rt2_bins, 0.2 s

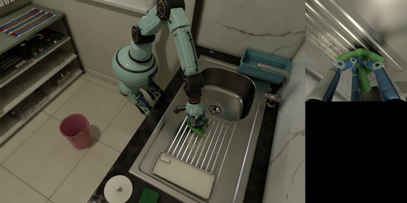R 464 -370 854, 24 -21 -95, -14 96 -24, 6, tips 0 0 146, -1 16 144, -16 6 142. Base. Camera 543 -958 1714, -31 56 -77, 88 47 -1

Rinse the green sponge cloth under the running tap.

0 128 128 128 128 128 128 230 128 128 128 128 128 128 128 128 128 128 128 128
